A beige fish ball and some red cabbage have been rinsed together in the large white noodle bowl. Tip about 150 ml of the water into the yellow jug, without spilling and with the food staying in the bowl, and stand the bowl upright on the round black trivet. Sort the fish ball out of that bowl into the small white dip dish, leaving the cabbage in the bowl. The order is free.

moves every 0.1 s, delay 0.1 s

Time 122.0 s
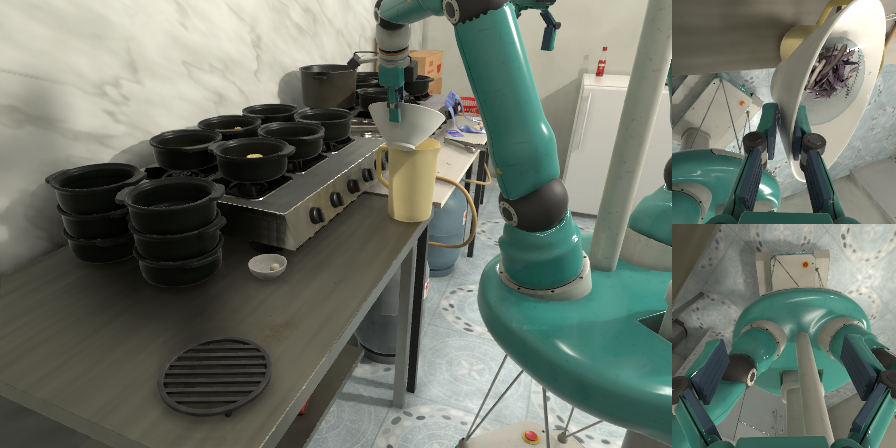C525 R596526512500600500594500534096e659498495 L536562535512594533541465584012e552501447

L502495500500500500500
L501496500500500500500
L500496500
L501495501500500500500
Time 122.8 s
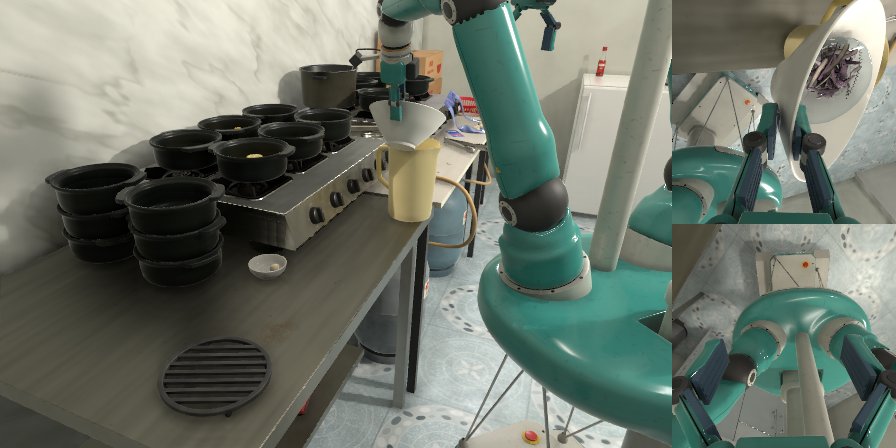C525 R596526512500600500594500534096e659498495 L536561536510595529542469586012e552501450

L501495500500500500500
hold
hold
L501496499
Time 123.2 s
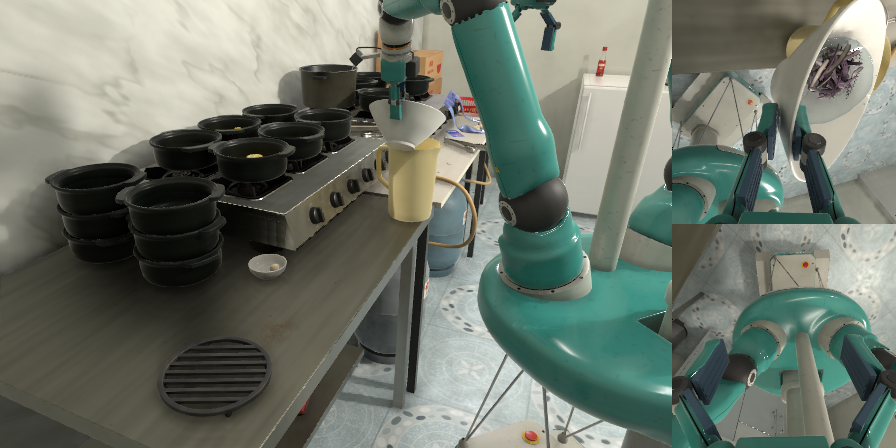C525 R596526512500600500594500534096e659498495 L536561536509596528542471586012e551501451

L501496499501500500500
hold
L501496500
L501495500501500499500
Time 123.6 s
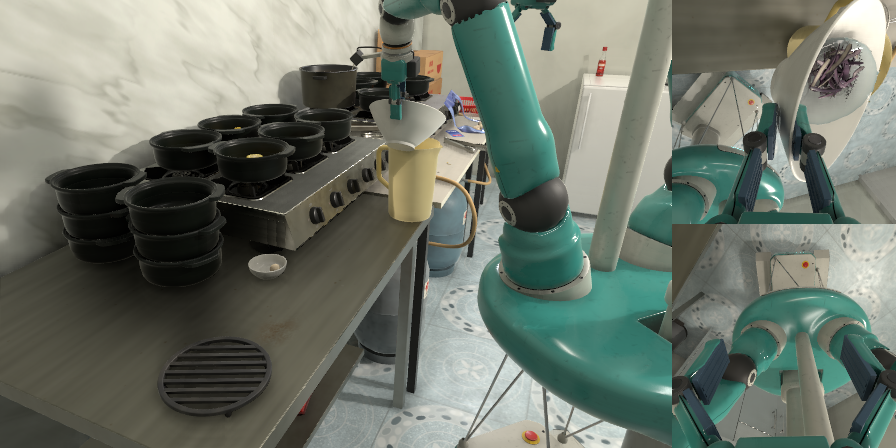C525 R596526512500600500594500534096e659498495 L536561536509596527542472586012e552501451

L501495500500500499500
hold
L501495500501500500500
hold
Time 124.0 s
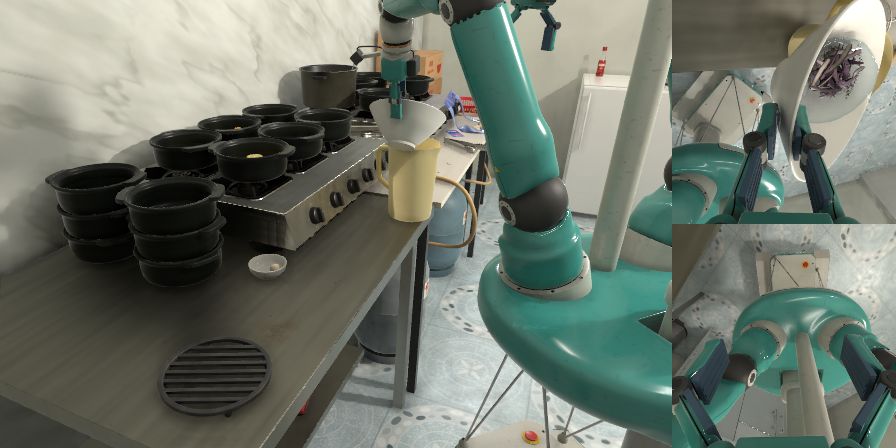C525 R596526512500600500594500534096e659498495 L537560536509596525542473587012e551501452

L501496499501500500500
L500496499
L500496500501501500500
hold
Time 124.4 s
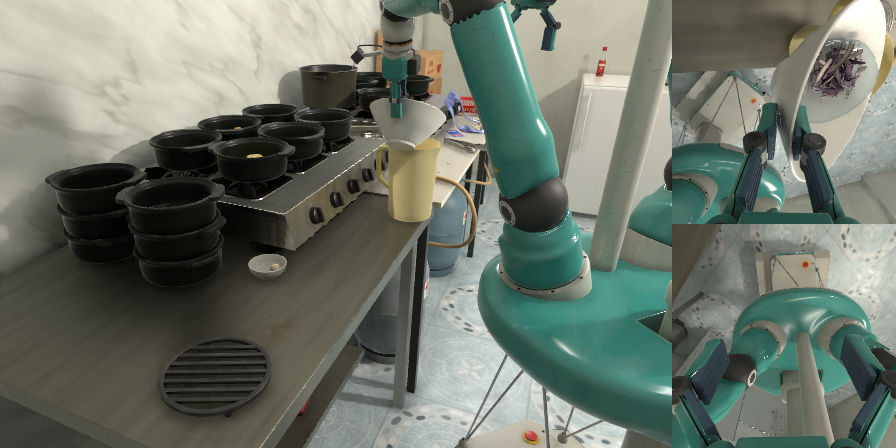C525 R596526512500600500594500534096e659498495 L537560536508597525542474587012e551501452

L501496500501500500500
hold
L501496500501500499500
L501496500
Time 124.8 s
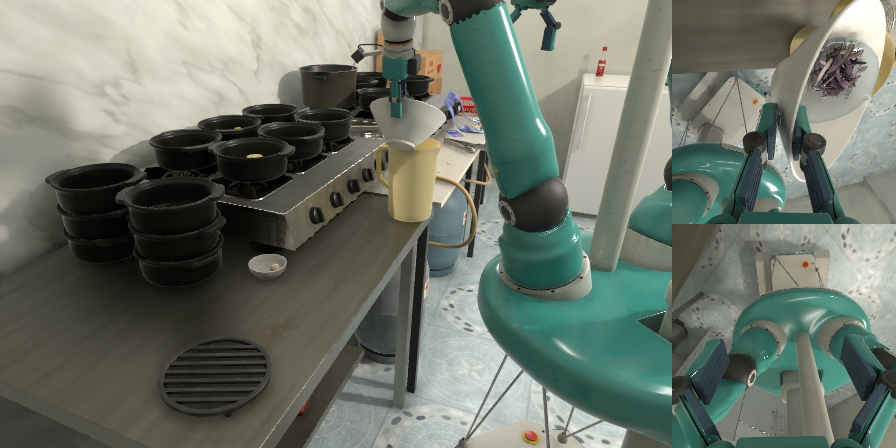C525 R596526511500600500594500534096e659498495 L537560537508597524543475587012e551502453

L501496500501500500500
hold
hold
L500495499500500499500
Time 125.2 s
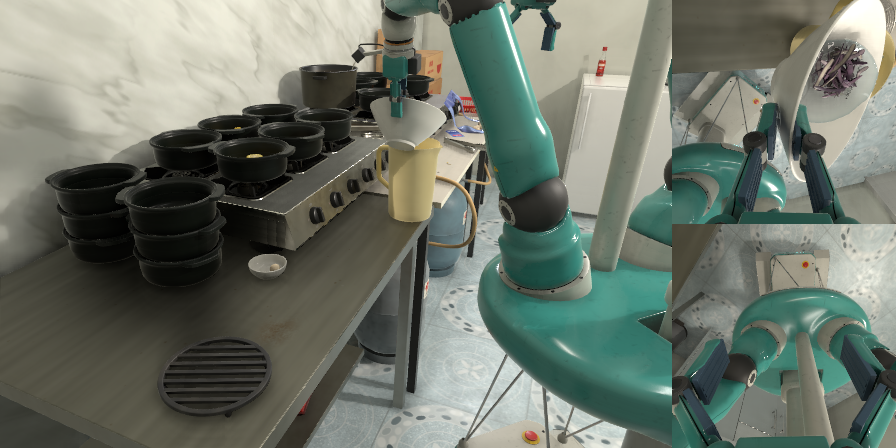C525 R596526512500600500594500534096e659498495 L537560537507597523543476587012e551502454

hold
L501496500
hold
L501496499501500500500
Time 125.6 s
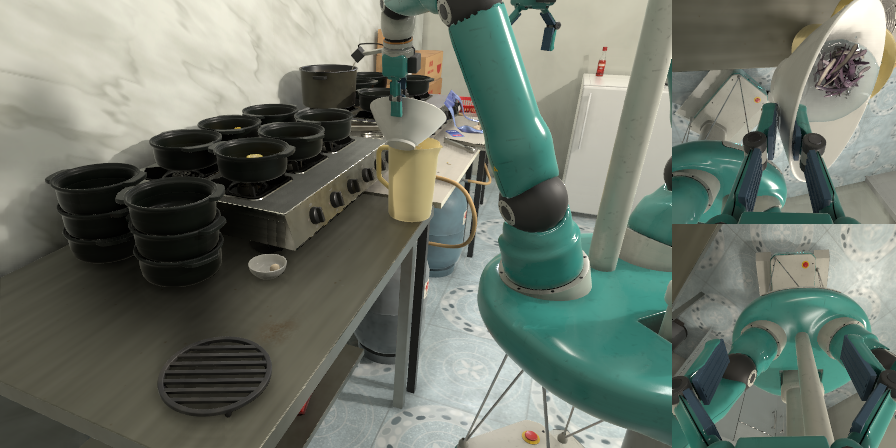C525 R596526512500600500594500534096e659498495 L537559537508597522543477587011e551502455

hold
L500496500
hold
hold
